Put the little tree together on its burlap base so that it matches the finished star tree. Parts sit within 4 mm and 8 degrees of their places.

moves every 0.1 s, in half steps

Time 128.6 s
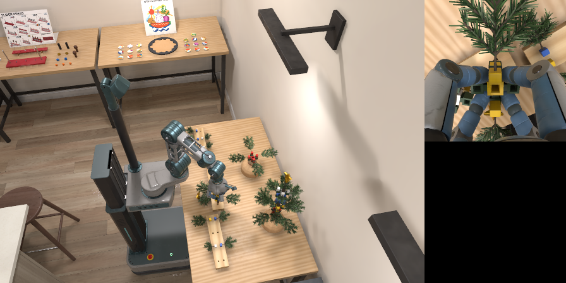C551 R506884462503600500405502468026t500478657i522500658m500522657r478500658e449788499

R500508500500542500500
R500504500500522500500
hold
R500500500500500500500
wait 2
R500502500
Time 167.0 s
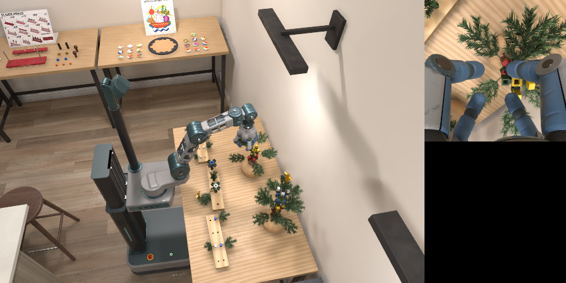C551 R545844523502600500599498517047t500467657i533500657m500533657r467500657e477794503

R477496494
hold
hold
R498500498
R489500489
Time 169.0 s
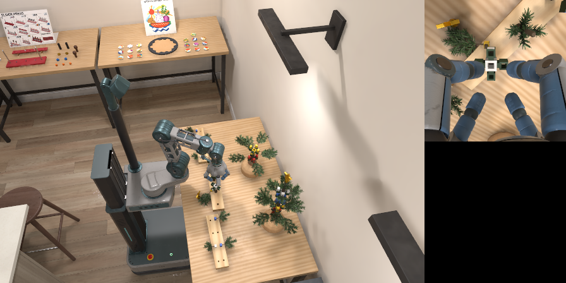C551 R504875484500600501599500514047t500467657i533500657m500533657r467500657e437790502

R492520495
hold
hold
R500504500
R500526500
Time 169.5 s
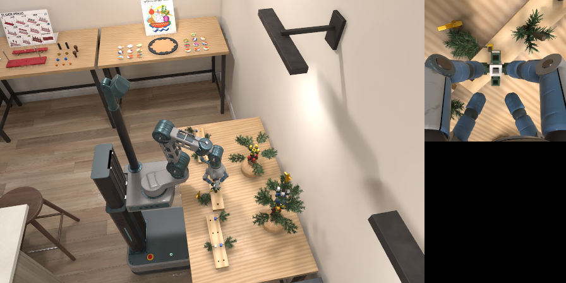C551 R502878483500600500599500514047t500467657i533500657m500533657r467500657e437790502

R500550500
R502556500500502498500
R502548502
R500536502
R500526502
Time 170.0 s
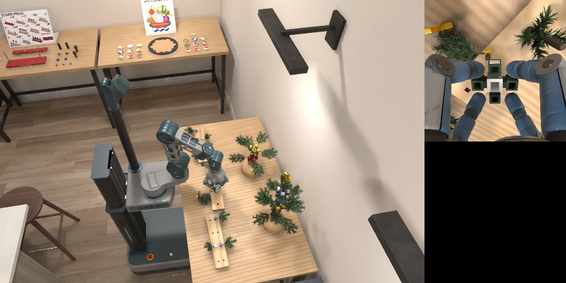C551 R503890484500600500599500513047t500467657i533500657m500533657r467500657e443789500

R500514502
hold
hold
hold
Rt500504500i496500500m500495500r505500500
hold
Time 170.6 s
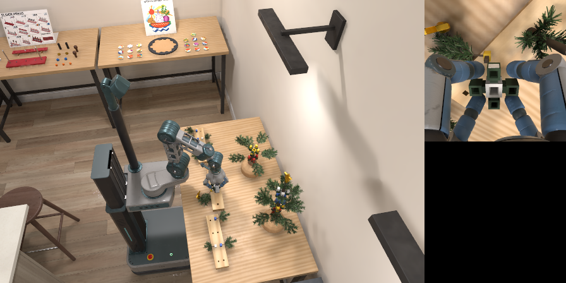C551 R503892484501600500599499513046t500468657i533500657m500532657r468500658e444789500

Rt500504500m500495500r505500500
Rt500504500i496500500m500495500r505500500
Rt500504500i496500500m500495500r505500500
Rt500504500m500495500r505500500
Rt500504500i496500500m500495500r505500500
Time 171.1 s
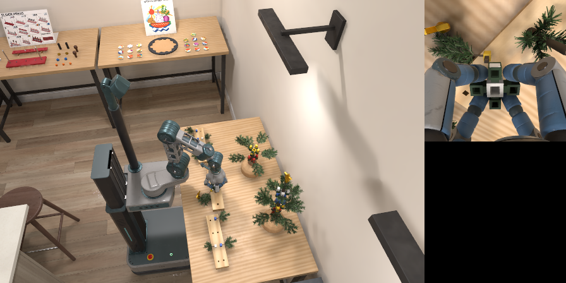C551 R503892484501600500599499513031t500475657i527500657m500525657r475500658e444789500

Rt500504500i496500500m500495500r505500500
Rt500499500m500500499r501500500
Rt500499500i496500500m500500499r500500499
Rt500503499i497500499m500494498r506500498
Rt500507497i492500496m500489496r511500495
Rt500510496i489500494m500485494r515500493
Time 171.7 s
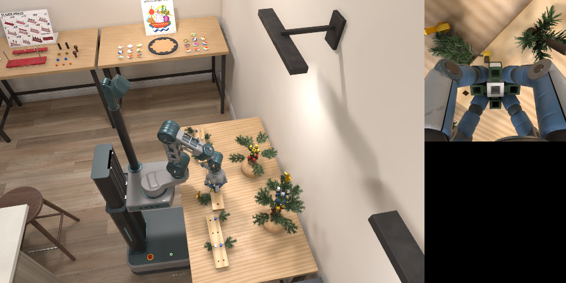C551 R503892484501600500599499513027t500477657i523500657m500522657r478500658e443789500

Rr514500494
Rt500508497
R500496500
R500492500i490500496
R502488500
R502484498
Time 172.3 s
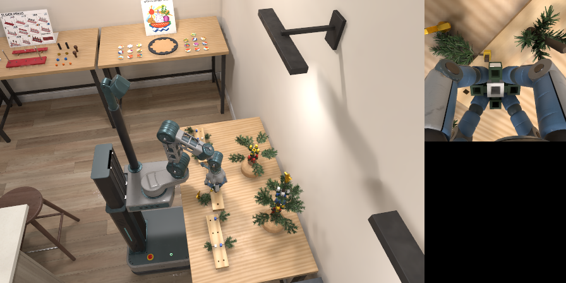C551 R503891484501600500599499513026t500478657i523500656m500522657r478500658e443789500

R500480498
R500476498
R500480500
hold
hold
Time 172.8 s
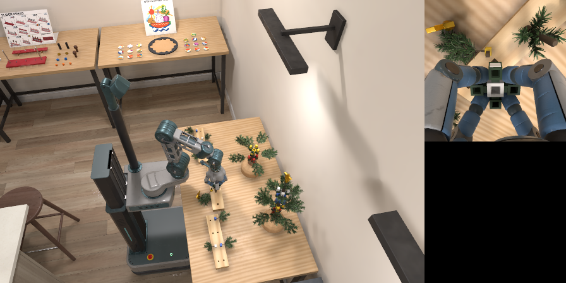C551 R503886484501600500599499513026t500478657i523500657m500522657r478500658e440789501

hold
R501494490
R502490478502500498500
R503488460
R503492446
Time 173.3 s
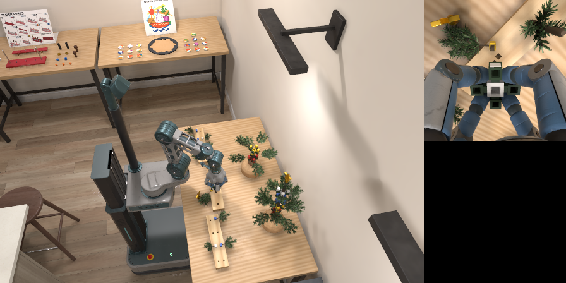C551 R503885479502600501599498513026t500478657i523500657m500522657r478500658e440789499

R505496435
R506500433
R505502443
R504506457
R504506474
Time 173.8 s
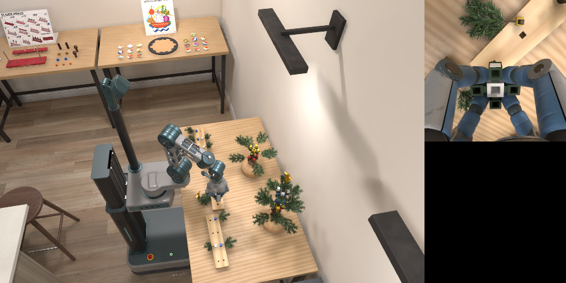C551 R505885464502600501599498513026t500478657i523500657m500522657r478500658e446789493

R503506486t500507497m501486493
R501504494
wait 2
Ri491500496m501486494
Rm501486494
R500502502m501486494
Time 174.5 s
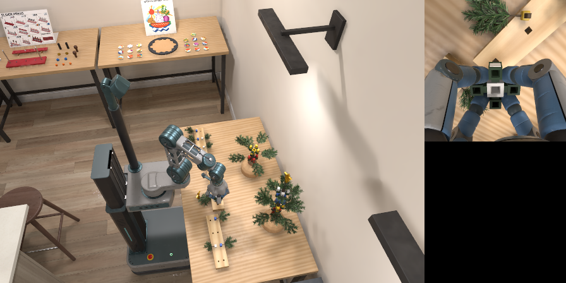C551 R505886462502600501599498513025t500478657i523500656m500522657r478500658e447789492

R502504502502498502500m501486493
R502506502m501486493
R502506502m501486493
R500506502m502486493
R500506500m502486494
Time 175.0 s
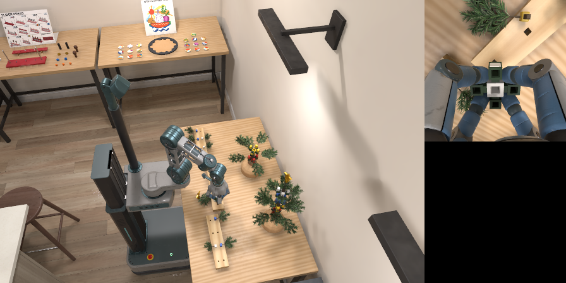C551 R506887463501600502599499514025t500478657i523500656m500522657r478500658e449788491

R500506498m502486494
R500506498m502486494
R500506500m502486493
R500508500m502486493
R500508502m502486493
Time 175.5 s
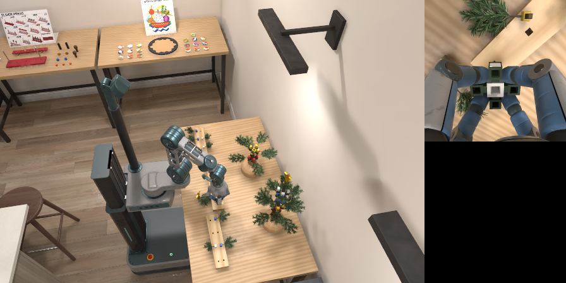C551 R506889462501600502599499514025t500478657i523500656m500522657r478500658e450788490

R500508502m502486494
R500508502m502486494
R500510500m502486493
R500510500m502486493
R498508500m502485493
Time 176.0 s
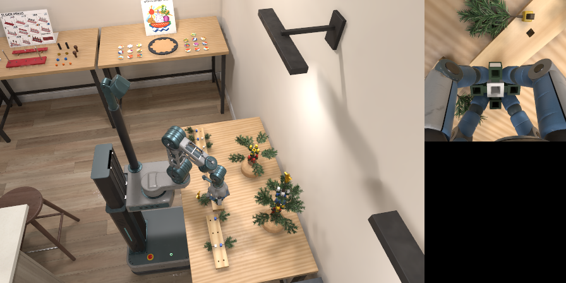C551 R506892463501600502599499514025t500478657i523500657m500522657r478500658e451788490

R498506500m502486493
R500502500m502486493
Rm502486493
Rm502486493
Rt500505498i493500497m502489495r510500495
Rt500502499i498500499m501496498r503500498
Rt500499500i501500500m500501500r499500500
Rt500497500i503500500m500503500r497500500
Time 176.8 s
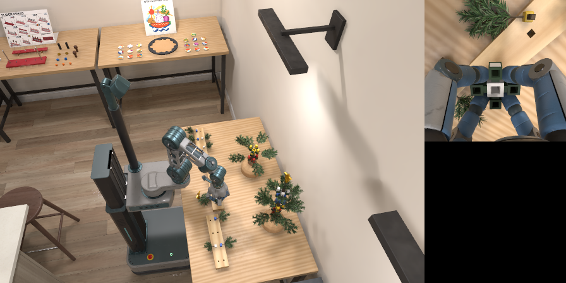C551 R506892463501600502599499514028t500476657i524500657m500523657r477500658e451788490

Rt500495500i505500500m500505500r495500500
Rt500490500i511500500m500511500r489500500
Rt500492500i507500500m500509500
Ri505500501m500506500r494500500
R500498500
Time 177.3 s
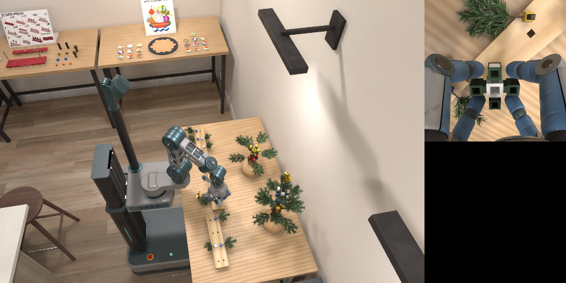C551 R506892463501600502599499514048t500467657i533500657m500533657r466500658e451788490

R500490500
R500478502
R500470502
R500466500
R500462500
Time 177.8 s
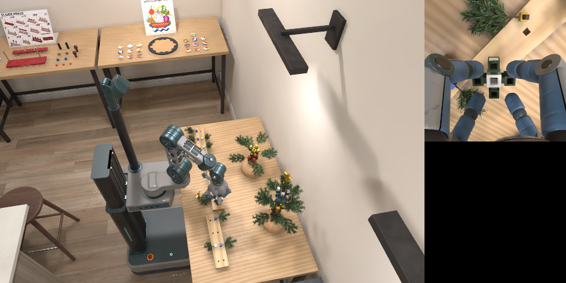C551 R506885463501600502599499514048t500467657i533500658m500533657r466500658e448788491

R500460502
R500474502
R500490500
hold
R500500500
